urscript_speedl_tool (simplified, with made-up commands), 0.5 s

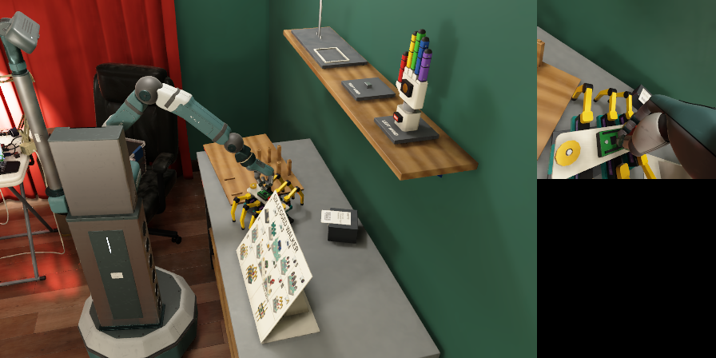R -13 1116 1510, 0 100 0, 99 0 -12, 0, tips 14 41 123, 18 52 126, 6 44 68. Base. Camera 1258, 0 58 81, 100 0 0

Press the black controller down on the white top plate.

speedl(in_tool([0.005, 0.004, 0.048, 0.00, 0.01, -0.02]), a=5)
rq_move(255)
set_thumb([0.000, 0.003, 0.000])
set_index([0.000, 0.000, 0.000])
set_middle([0.000, 0.000, 0.000])
set_base([0.000, 0.000, 0.000])
